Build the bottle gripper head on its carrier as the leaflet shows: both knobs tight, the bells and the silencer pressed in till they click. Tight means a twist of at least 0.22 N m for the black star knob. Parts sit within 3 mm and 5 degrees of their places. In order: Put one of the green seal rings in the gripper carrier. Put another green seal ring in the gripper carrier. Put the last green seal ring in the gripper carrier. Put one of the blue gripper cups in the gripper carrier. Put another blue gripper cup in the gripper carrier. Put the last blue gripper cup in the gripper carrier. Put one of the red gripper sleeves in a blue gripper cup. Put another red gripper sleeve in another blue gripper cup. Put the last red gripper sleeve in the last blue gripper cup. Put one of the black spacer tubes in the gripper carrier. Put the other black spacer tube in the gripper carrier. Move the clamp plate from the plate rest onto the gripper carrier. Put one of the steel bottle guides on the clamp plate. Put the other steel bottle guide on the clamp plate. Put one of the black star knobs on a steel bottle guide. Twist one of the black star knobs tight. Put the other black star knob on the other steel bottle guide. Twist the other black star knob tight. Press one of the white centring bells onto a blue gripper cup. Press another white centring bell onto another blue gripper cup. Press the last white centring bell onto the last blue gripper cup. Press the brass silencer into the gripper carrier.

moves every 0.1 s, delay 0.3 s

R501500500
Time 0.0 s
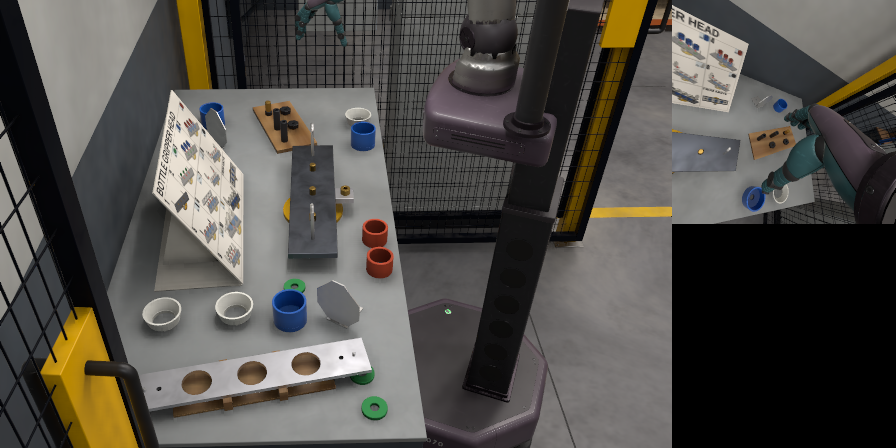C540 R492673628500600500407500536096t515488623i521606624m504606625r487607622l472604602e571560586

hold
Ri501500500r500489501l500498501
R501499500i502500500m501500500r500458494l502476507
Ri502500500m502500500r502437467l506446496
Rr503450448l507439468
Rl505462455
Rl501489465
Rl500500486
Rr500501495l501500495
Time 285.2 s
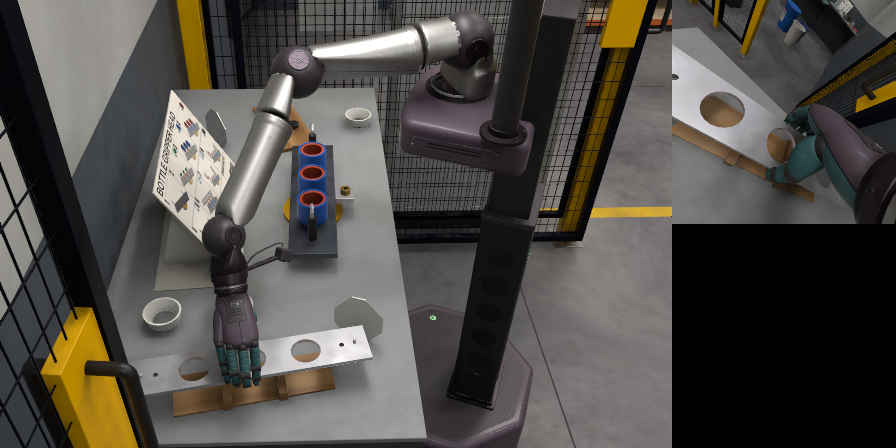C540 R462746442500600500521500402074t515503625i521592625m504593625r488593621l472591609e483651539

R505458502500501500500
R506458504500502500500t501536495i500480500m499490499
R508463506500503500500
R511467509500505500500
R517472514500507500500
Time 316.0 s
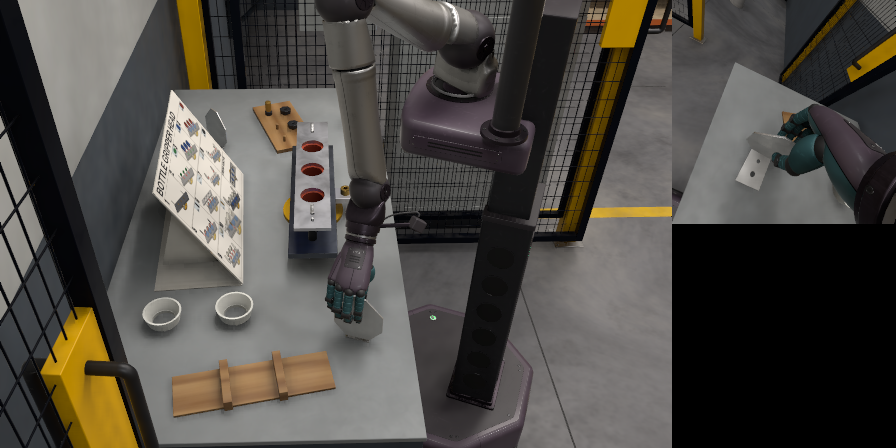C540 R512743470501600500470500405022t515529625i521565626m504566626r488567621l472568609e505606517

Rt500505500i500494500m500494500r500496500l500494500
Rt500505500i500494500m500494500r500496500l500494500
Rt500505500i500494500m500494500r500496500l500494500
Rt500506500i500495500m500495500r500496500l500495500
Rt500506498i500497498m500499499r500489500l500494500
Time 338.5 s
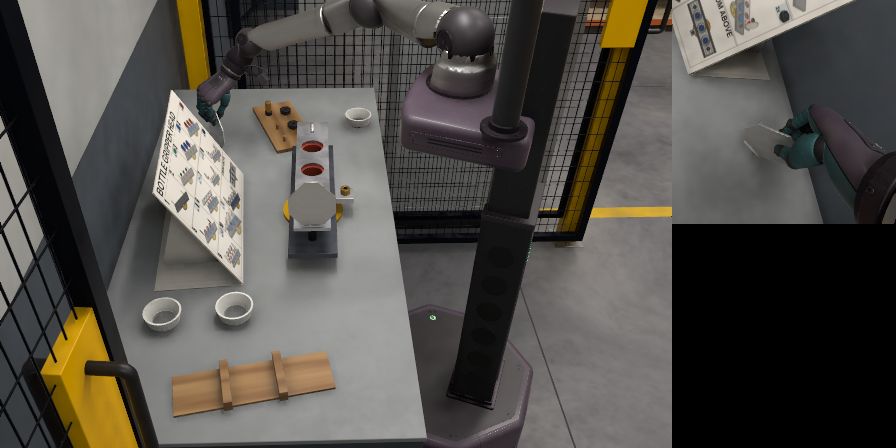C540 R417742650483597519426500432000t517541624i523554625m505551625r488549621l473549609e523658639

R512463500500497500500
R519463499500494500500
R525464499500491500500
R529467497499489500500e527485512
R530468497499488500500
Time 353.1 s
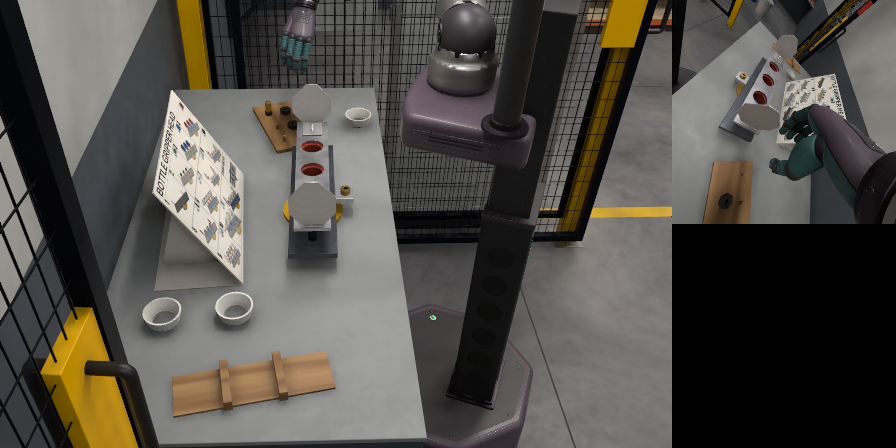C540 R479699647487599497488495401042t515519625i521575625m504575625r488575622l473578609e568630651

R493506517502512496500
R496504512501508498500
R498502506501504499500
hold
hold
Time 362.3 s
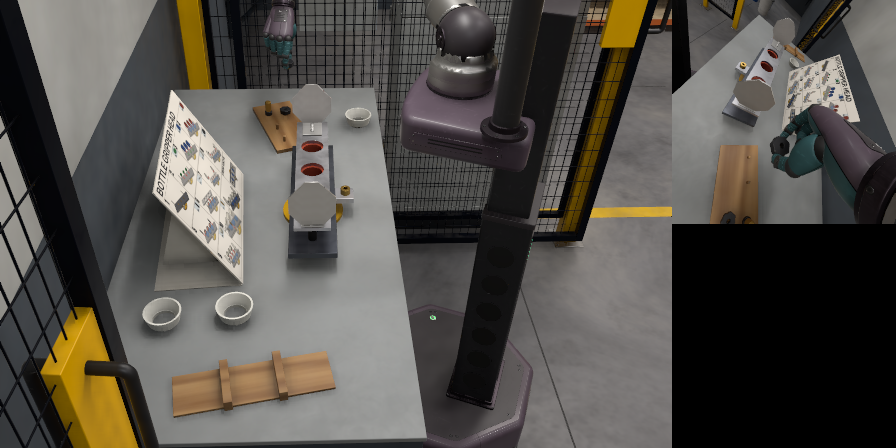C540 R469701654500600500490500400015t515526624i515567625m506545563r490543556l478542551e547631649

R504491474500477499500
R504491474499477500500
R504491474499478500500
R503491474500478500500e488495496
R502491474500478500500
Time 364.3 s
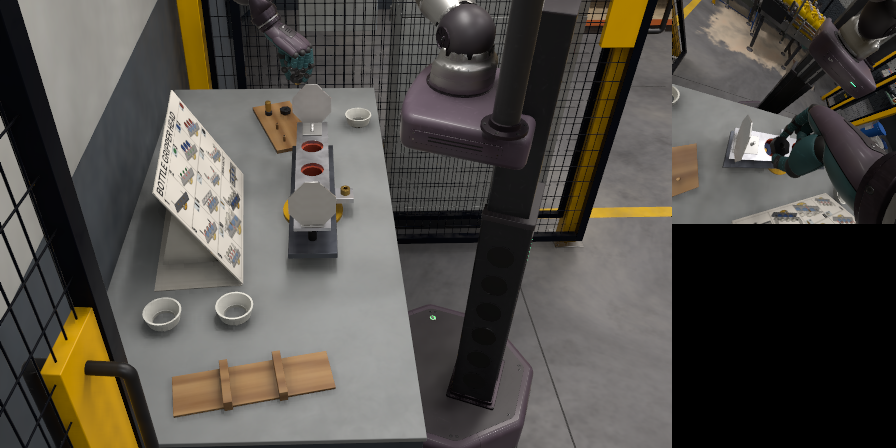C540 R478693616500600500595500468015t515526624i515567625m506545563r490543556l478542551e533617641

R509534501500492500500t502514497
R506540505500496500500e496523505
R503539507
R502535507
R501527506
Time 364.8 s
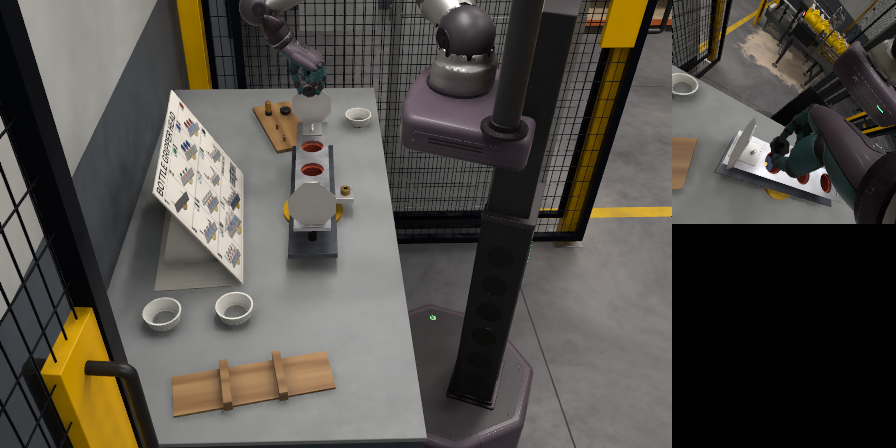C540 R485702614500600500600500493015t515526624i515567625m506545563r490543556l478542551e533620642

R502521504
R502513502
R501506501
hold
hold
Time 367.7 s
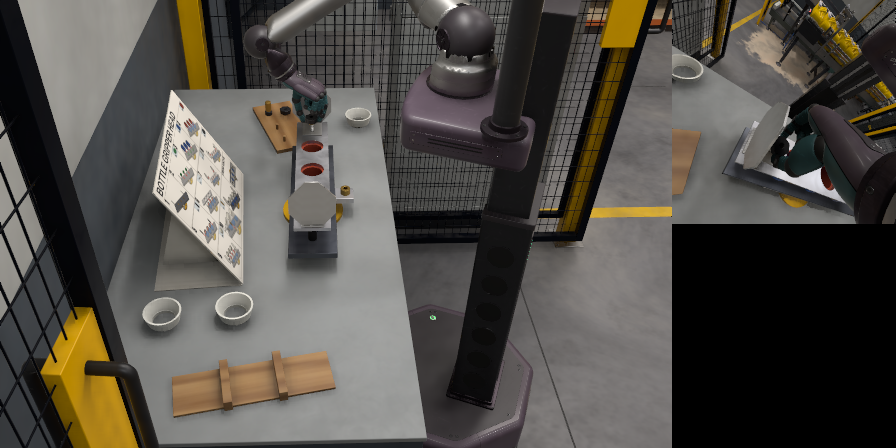C540 R486721617500600500600500494015t516526625i515567625m506545563r490543556l478542551e530631643

R500504499
R500504499
R501504499
R501504499
R501504499
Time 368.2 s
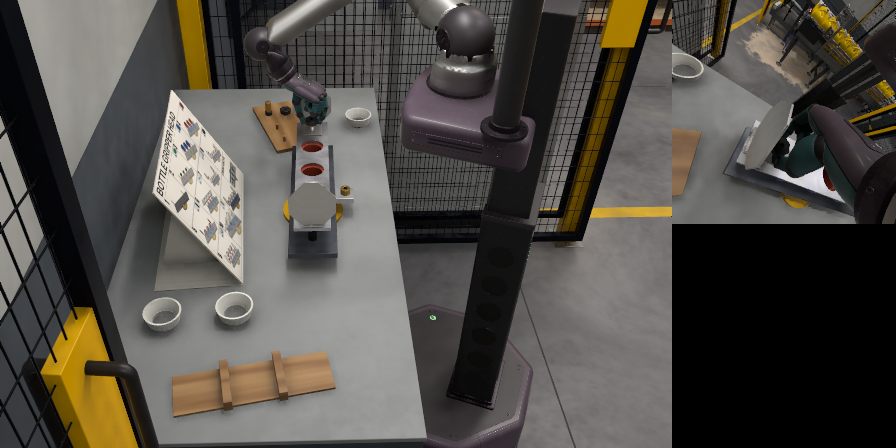C540 R486723617501600500600500494015t515526624i515567625m506545563r490543556l478542551e530632643

R501503499
R501503499
R501504499
R501504499
R500503499
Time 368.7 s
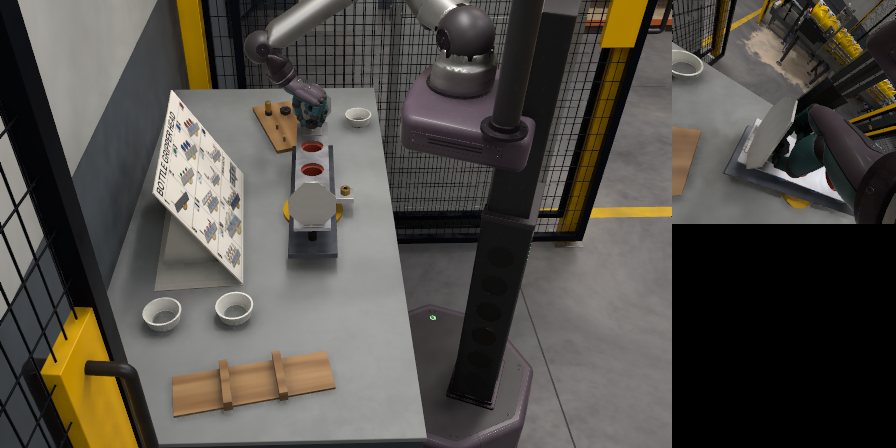C540 R486725617500600500600500494015t515526624i515567625m506545563r490543556l478542551e530633643

R501499499
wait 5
R500500499t501508498i501493498m500500501r500500501
Rt500498500i500502500m500500502l500500501
Rt499495500i500505500m500500503r500499502l500499502
Rt495496500i505503500r500499502
Rt488500500i512499500m500500502r500499502l501499502
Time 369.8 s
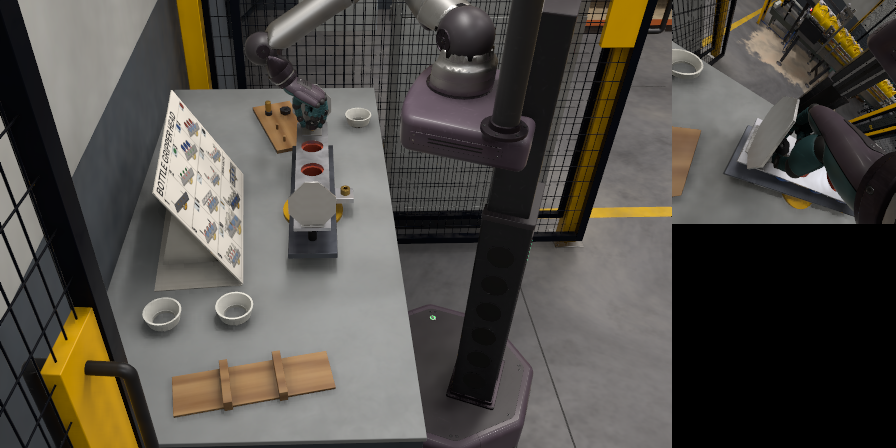C540 R486725617500600500600500494015t515526624i515568625m506545563r490543556l478542551e529633643

Rt484506500i516494500m500500502r500500502l501500502
Rt485509500i513492500
Rt494509500i505491500m500500502r500500501
Rt503510500i498491499r500500501l500500501
Rt509511499i494489498
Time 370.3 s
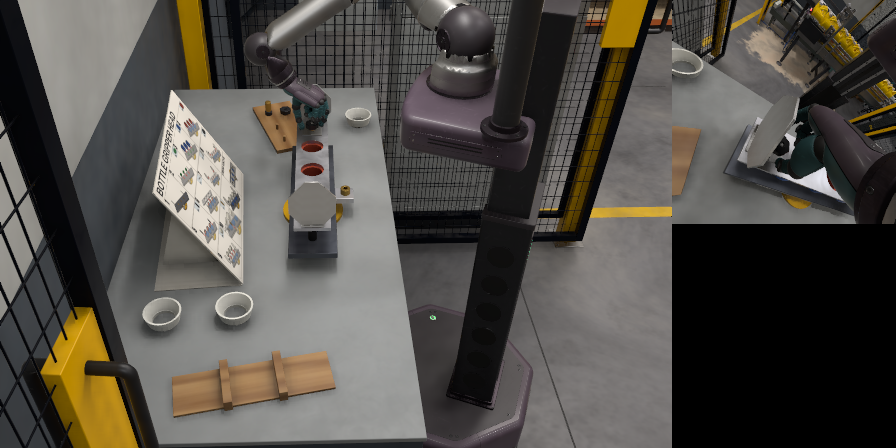C540 R486725616500600500600500494018t504524624i527569626m506545567r490542559l478541554e529633643

Rt509507500i494491498
Rt508505500i494492498r500500501
Rt509504499i494493497
Rt510504499i493494497m500500501l500500501
Rt511504498i492494497
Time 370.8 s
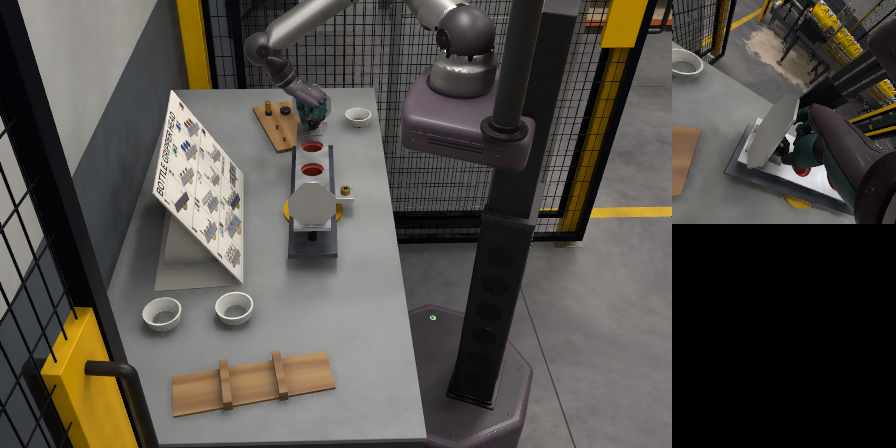C540 R486725616501600500600500494004t500534624i532561626m506545568r490542561l478541555e529633643

Rt512505498i491493497
Rt512507498i491492497
Rt512508498i493491497
Rt510510497i495490497
Rt505500500i497499500
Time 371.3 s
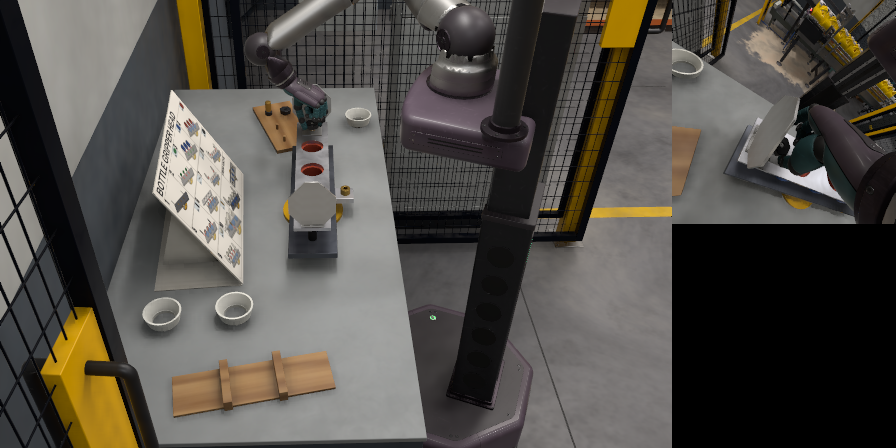C540 R486726616501600500600499494012t506529624i524566626m506545569r490542561l478541556e529633643

Rt503497500i498502500
Rt501496500i499504500
Rt498497499i502503499
Rt490499500i509500500
Rt484504500i515495500
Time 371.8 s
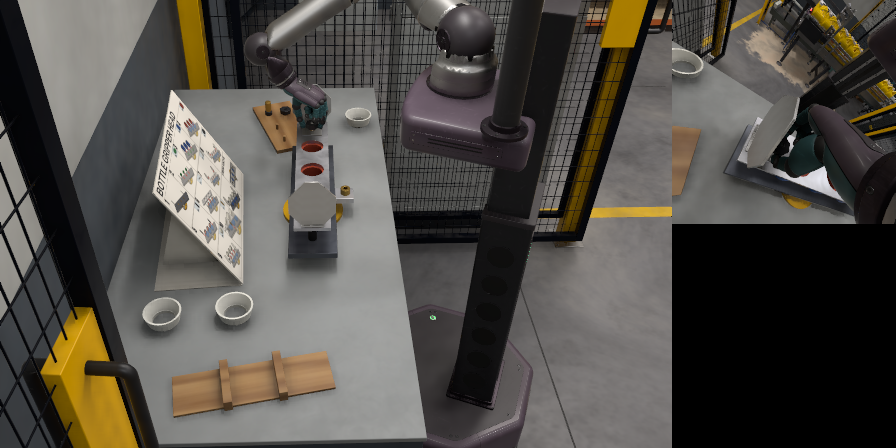C540 R486725616501600500600500494017t516525625i515570626m506545569r490542561l478541556e529633643

Rt483508500i516492500
Rt490509500i510491500
Rt499510500i502491499
Rt506511499i495490498
Rt508510499i493489497
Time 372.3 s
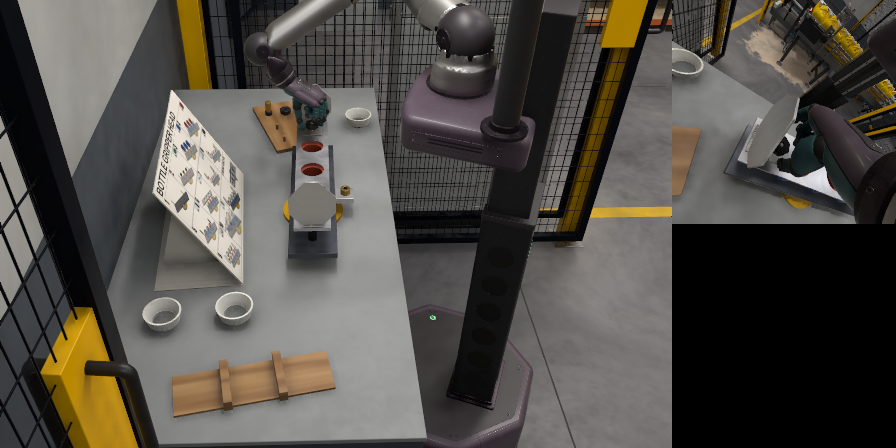C540 R486725616500600500600500494016t501526625i529568626m506545569r490542561l478541556e529633643

Rt509506500i494492498
Rt509505500i494492498
Rt510504499i493493497
Rt511505498i492493497
Rt512505498i491493497
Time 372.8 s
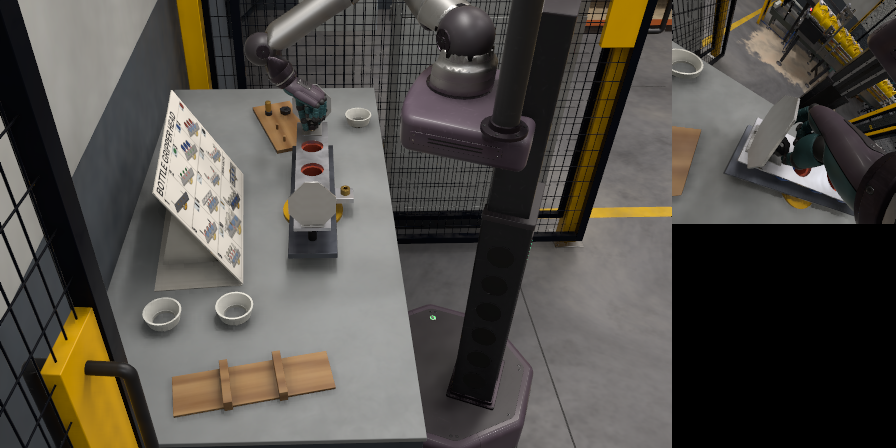C540 R486726616501600500600499494005t500534624i531562626m506545569r490542561l478541556e529633643

Rt513507498i492492497
Rt512508498i492491497
Rt511510497i494490497
Rt509511497
Rt504499500i498500500
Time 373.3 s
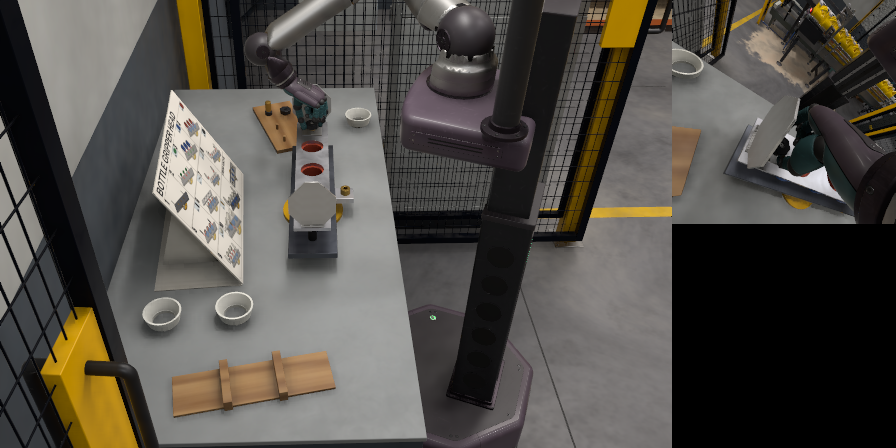C540 R486726616501600500600499494014t507527625i522567626m506545569r490542561l478541556e529633643

Rt503496500i499503500
Rt501496500i500503500
Rt494498499i506501499
Rt486502500i513497500
Rt482507500i517493500
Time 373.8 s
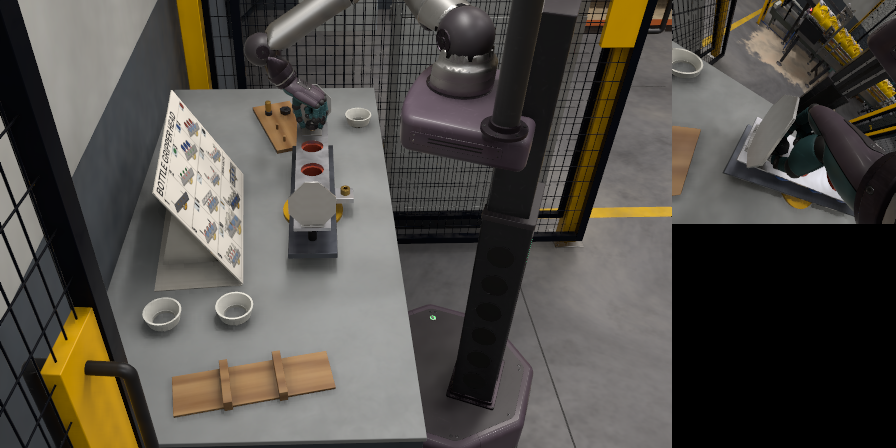C540 R486725616501600500600499494019t516524625i515570626m506545569r490542561l478541556e529633643

Rt486510500i512491500
Rt495510499i505491499
Rt504511499i497490498
Rt508510499i493489497
Rt509506500i493491498
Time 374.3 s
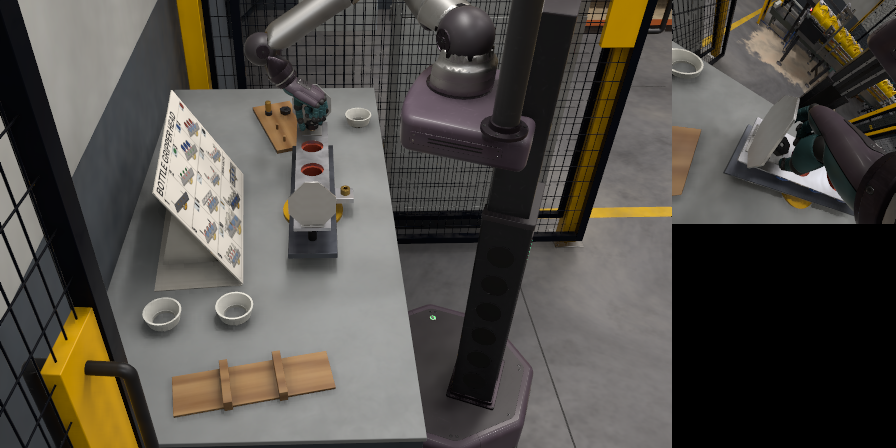C540 R486725616500600500600500494013t498527625i532566626m506545569r490542561l478541556e529633643

Rt509505500i494492498
Rt510505500i493492498
Rt510505499i492492497
Rt511505499i491492497
Rt512506498i492492497
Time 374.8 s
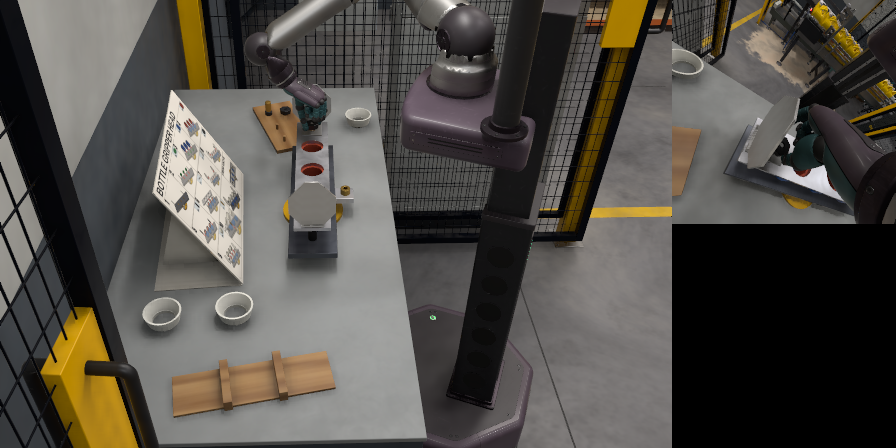C540 R486725616501600500600499494006t500533624i531563626m506545569r490542561l478541556e529633643

Rt512507498i492491497
Rt511509497i494490497
Rt509510497i496489497
Rt504499499i497499499
Rt502496500i498502500
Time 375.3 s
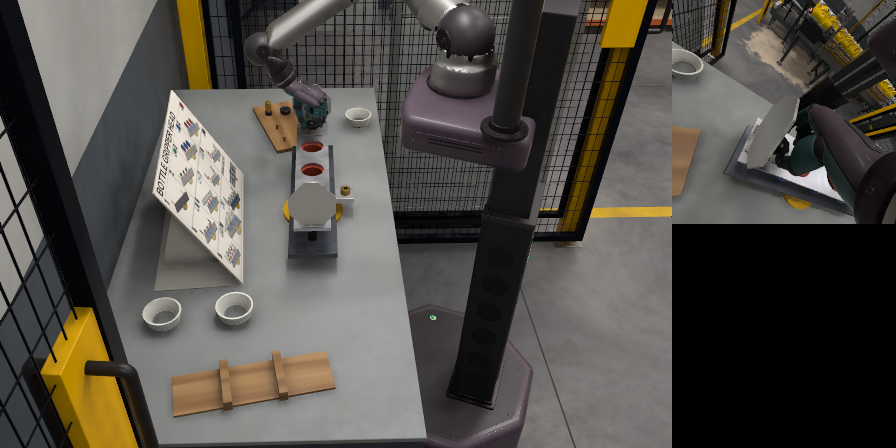C540 R486725616501600500600499494014t510527625i520568626m506545569r490542561l478541556e529633643

Rt501495500i499503500
Rt496497500i503502500
Rt488500500i510499500
Rt483505500i516495500
Rt484508500i516492500
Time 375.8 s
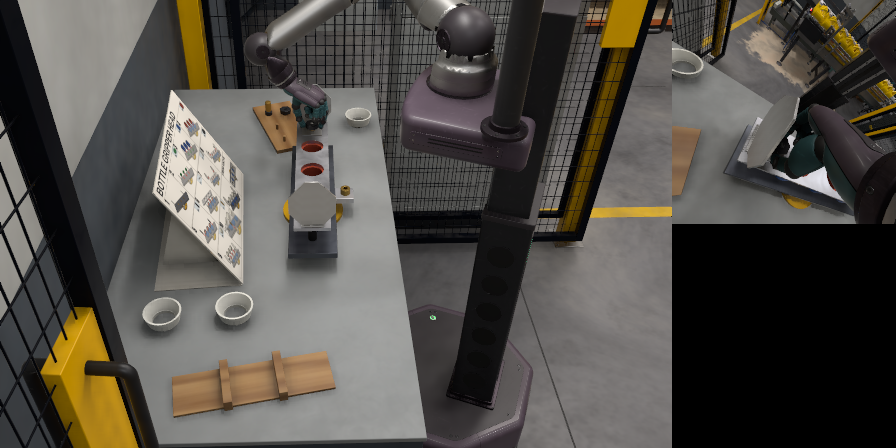C540 R486725616501600500600500494019t517524624i514571626m506545569r490542561l478541556e529633643

Rt491509500i508491499
Rt501510499i500491498
Rt507511499i494490498
Rt508510499i493490498
Rt508505500i494492498
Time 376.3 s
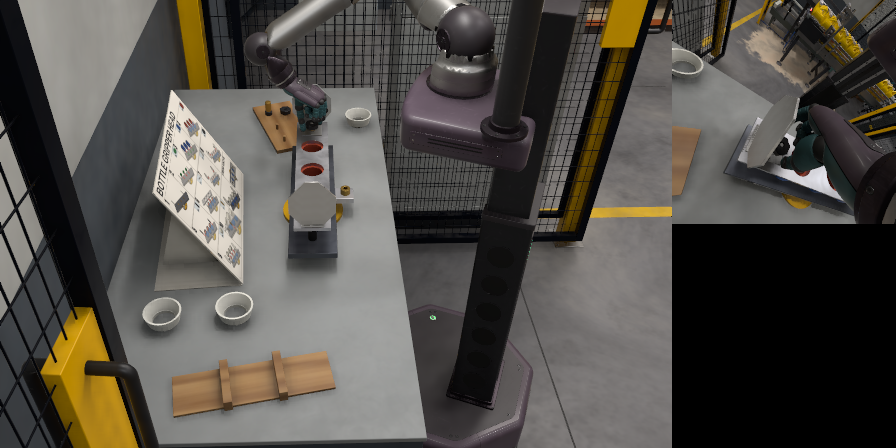C540 R486725616500600500600500494011t497529625i533564626m506545569r490542561l478541556e529633643

Rt509504500i494493498
Rt510504499i493493497
Rt511504499i492494497
Rt512505498i492493497
Rt512507498i492492497
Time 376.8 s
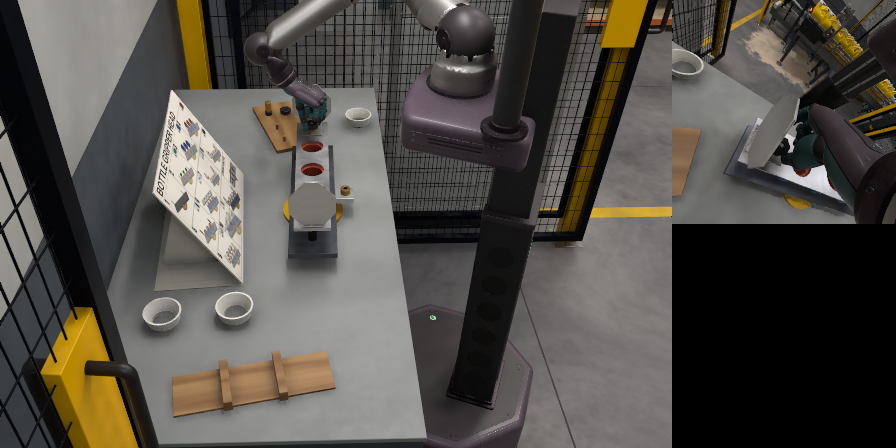C540 R486725617501600500600499494006t500533624i530562626m506545569r490542561l478541556e529633643

Rt512508497i493491497
Rt510509497i495490497
Rt508510497
Rt503498500i498501500
Rt502495500i499504500
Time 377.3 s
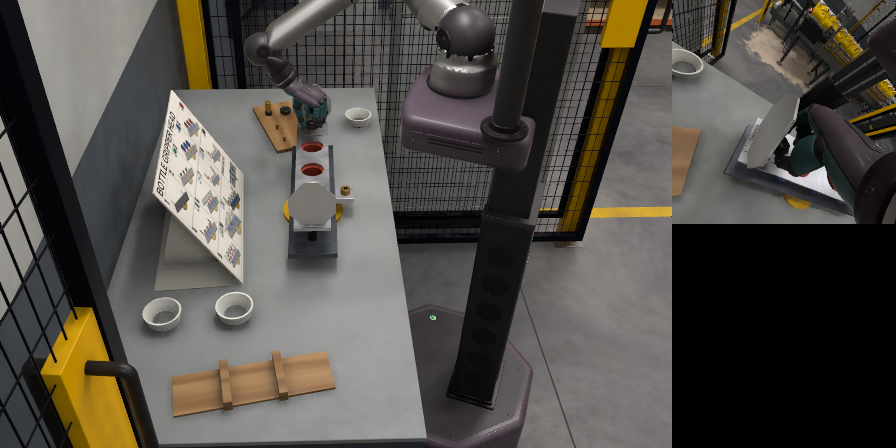C540 R486726616501600500600499494014t511527625i518568626m506545569r490542561l478541556e529633643

Rt499496500i501504500
Rt492498500i507501500
Rt484503500i514497500
Rt482508500i516492500
Rt488509500i512491500
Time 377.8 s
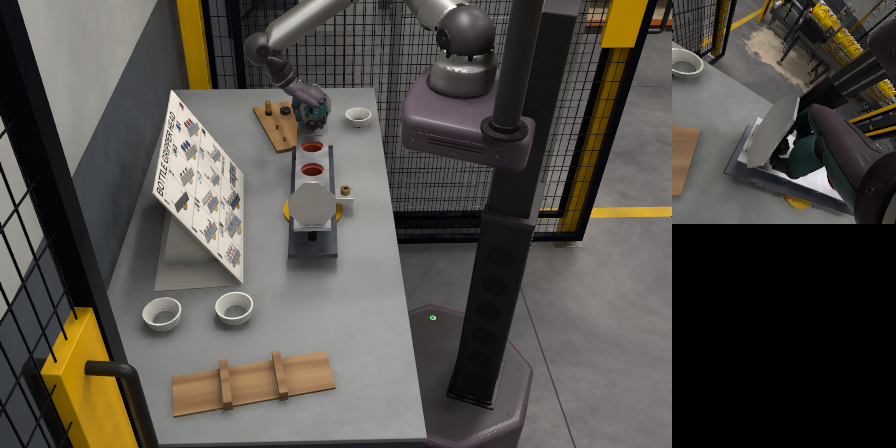C540 R486725616500600500600500494020t517523624i515571626m506545569r490542561l478541556e529633643

Rt497510500i503491499
Rt505510499i496490498
Rt508511499i493489497
Rt509506500i494492498
Rt509505500i494493498
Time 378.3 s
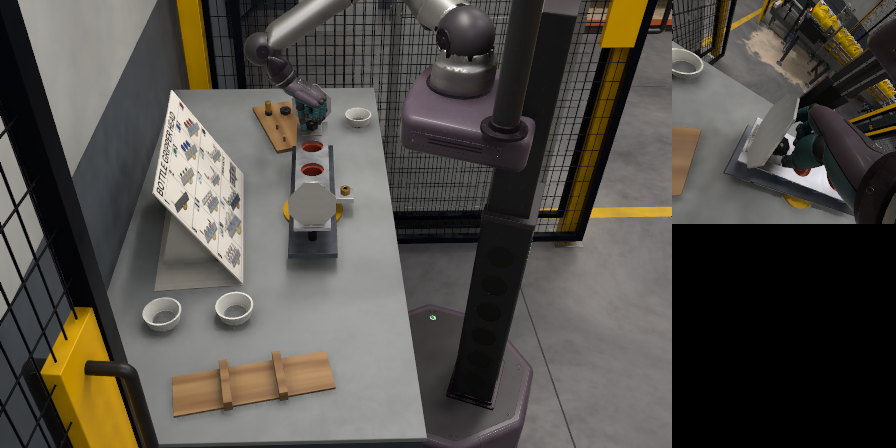C540 R486725616500600500600500494008t497531625i533563626m506545569r490542561l478541556e529633643

Rt509504499i493493497
Rt511504498i493493497
Rt512505498i492493497
Rt513506498i492492497
Rt512508498i491491497
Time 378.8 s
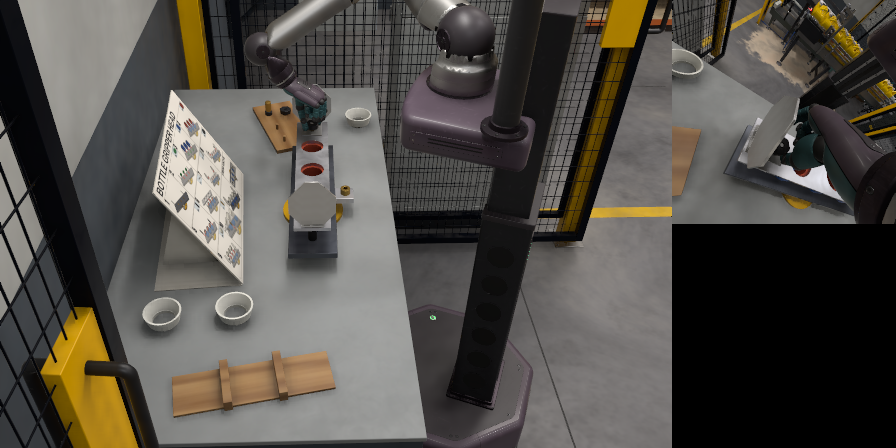C540 R486725616501600500600499494007t501532625i529563626m506545569r490542561l478541556e529633643

Rt511509497i493490497
Rt509511497
Rt505500500i498500500
Rt503497500i499503500
Rt501496500i499503500
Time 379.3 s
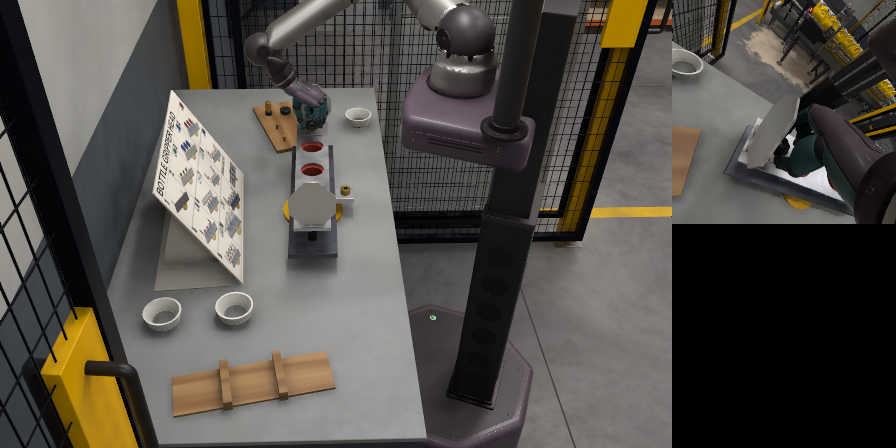C540 R486726616501600500600499494016t512526625i517568626m506545569r490542561l478541556e529633643

R501500500t495498500i504502500
Rt487501500i511498500
Rt482506500i516494500
Rt484509499i515491499
Rt493510499i507491499
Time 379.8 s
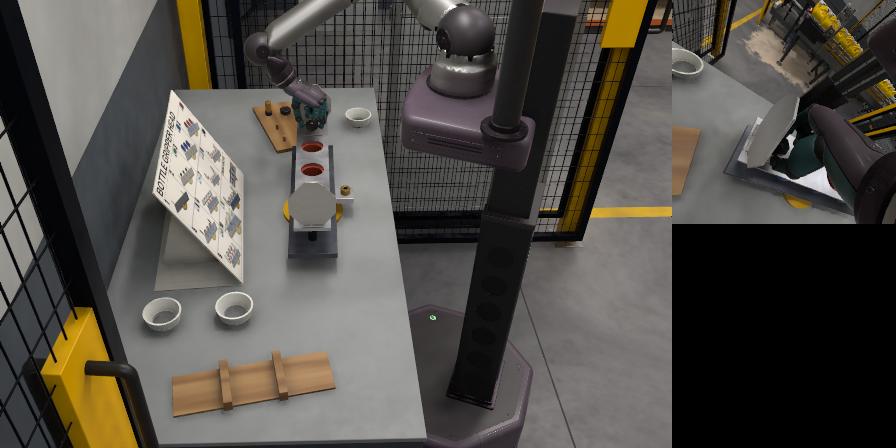C540 R486725616500600500600500494021t515522625i515572626m506545569r490542561l478541556e529633643

Rt503510500i499491499
Rt508511500i493489498
Rt509506500i493491498
Rt509506500
Rt510505499i494492497
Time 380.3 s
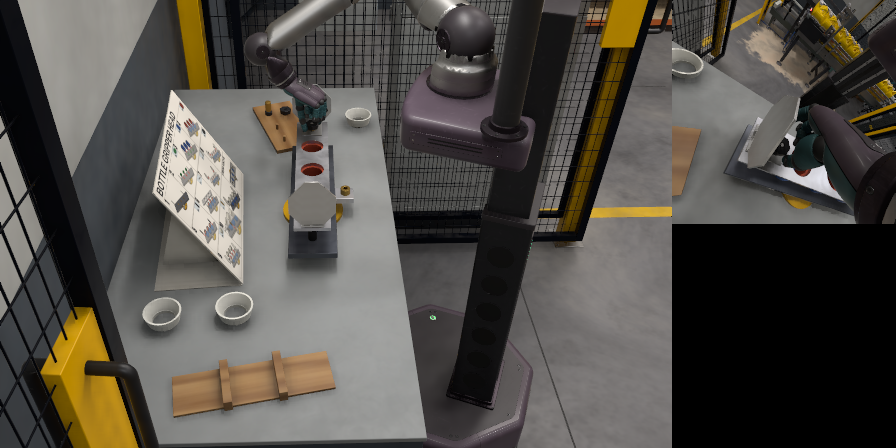C540 R486726616501600500600500494006t497533624i533562626m506545569r490542561l478541556e529633643

Rt511505499i493493497
Rt512505499i491493497
Rt513506498i491492497
Rt513507498i491491497
Rt512508498i493490497
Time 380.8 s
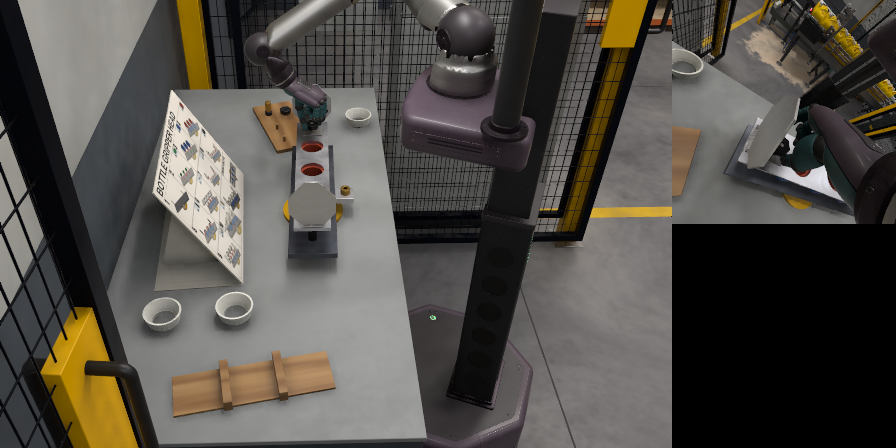C540 R486726617501600500600499494008t501531624i529564626m506545569r490542561l478541556e529633643

Rt511510497
Rt505500500i497499500
Rt503497500i499501500
Rt502495500i499503500
Rt499496499i502502499
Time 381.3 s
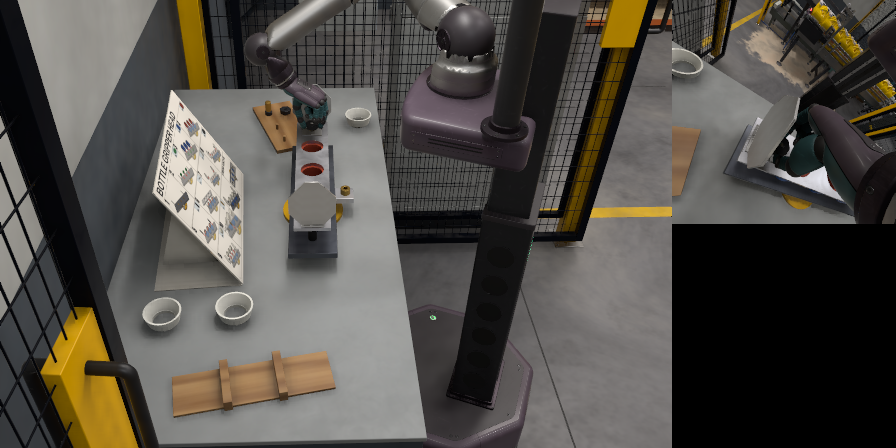C540 R486726616501600500600499494016t514526625i516569626m506545569r490542561l478541556e529633643

Rt491499499i509499499
Rt483505500i515495500
Rt482509500i516492500
Rt489510500i510492500
Rt499510500i501491499
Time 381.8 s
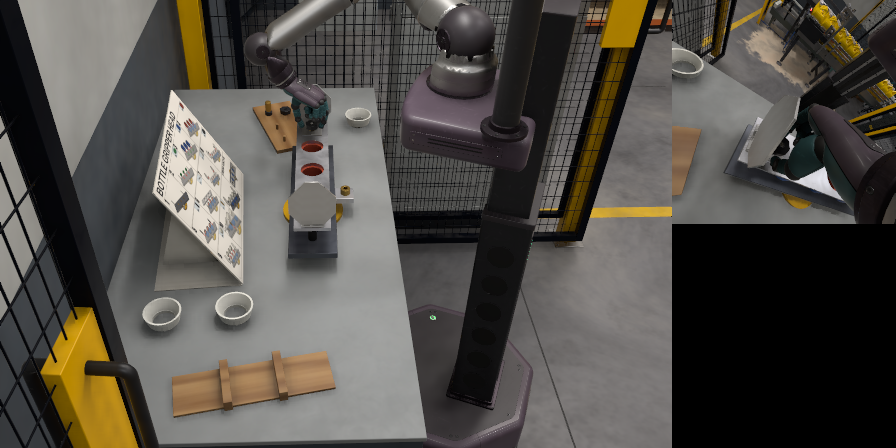C540 R486726616500600500600500494022t514522624i518572625m506545569r490542561l478541556e529633643

Rt506510500i495490498
Rt508510499i493489497
Rt509505500i494492498
Rt510504500i494493498
Rt510504499i493493497
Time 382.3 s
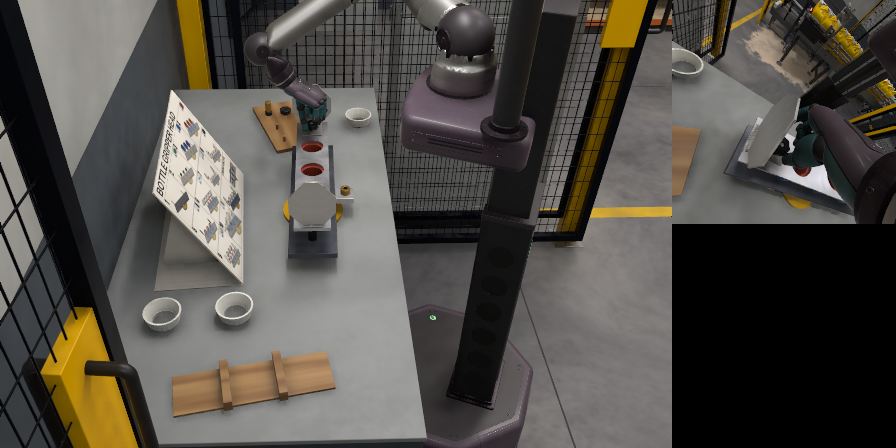C540 R486726616500600500600500494005t498534624i532562625m506545569r490542561l478541556e529633643

Rt511505498i493493497
Rt512506498i492493497
Rt512506498i492492497
Rt512508498i492491497
Rt510509497i494490497
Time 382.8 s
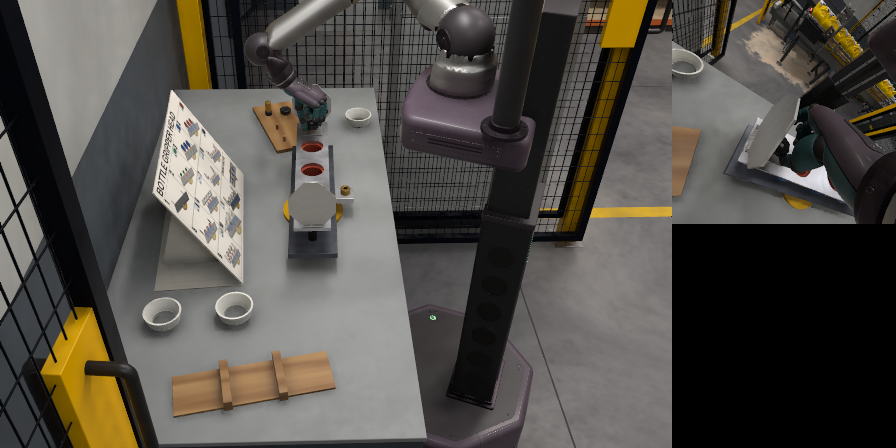C540 R486726616501600500600499494009t503530624i527565626m506545569r490542561l478541556e529633643

Rt508510497
Rt504498500i498501500
Rt502495500i499504500
Rt500495500
Rt493497500i505502500
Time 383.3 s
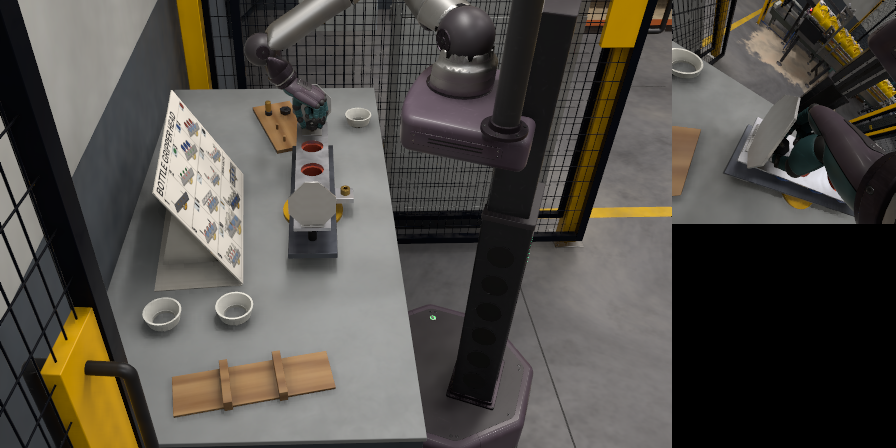C540 R486726616501600500600499494015t515527624i515568625m506545569r490542561l478541556e529633643

Rt486502500i513498500
Rt482507500i517493500
Rt486510500i513491500
Rt495510499i505491499
Rt504511499i497490498
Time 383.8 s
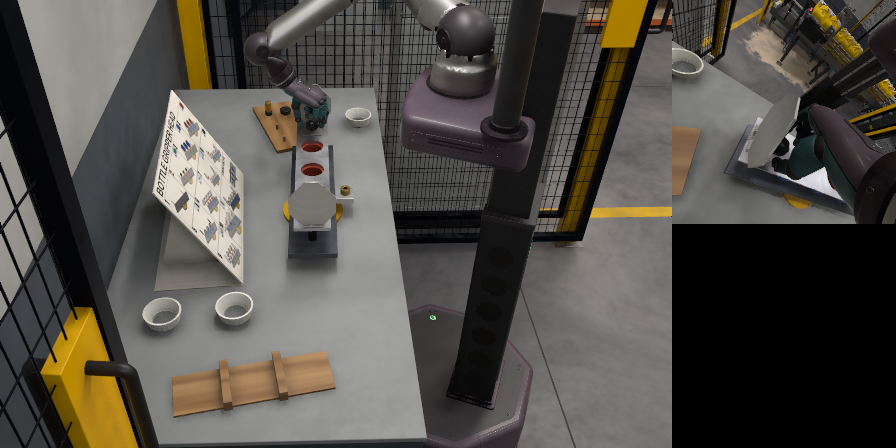C540 R486726616500600500600500494021t510522625i521572626m506545569r490542561l478541556e529633643

Rt508511499i493489498
Rt509505500i494492498
hold
Rt509504500i494493498
Rt510504499i493494497
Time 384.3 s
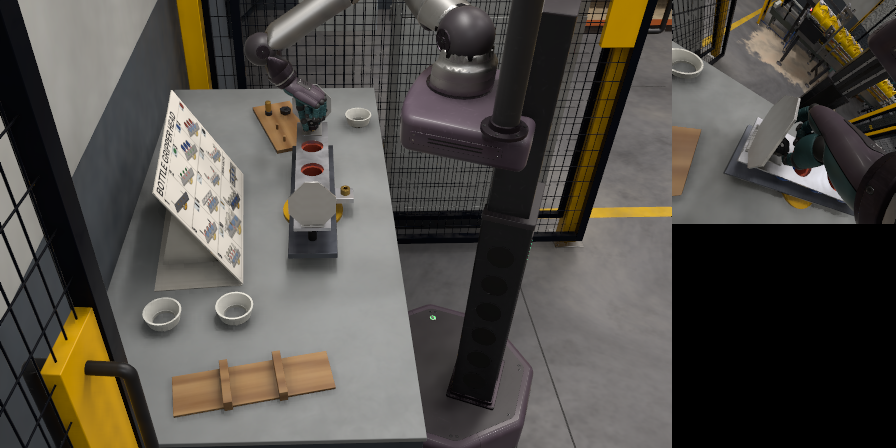C540 R486726617500600500600500494004t499534624i532561625m506545569r490542561l478541556e529633643

Rt511504499i492494497
Rt512505498i492493497
Rt512507498i493492497
Rt511508498i494491497
Rt509509497i495490497
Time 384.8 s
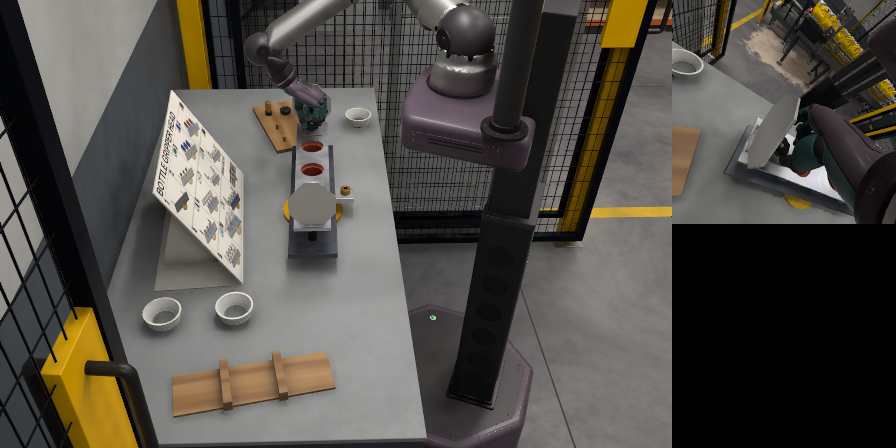C540 R486726617501600500600499494010t503530624i526565626m506545569r490542561l478541556e529633643

Rt504499500i496500500
Rt502497500i499503500
Rt501496500i500504500
Rt497497500i504502500
Rt490500500i510499500
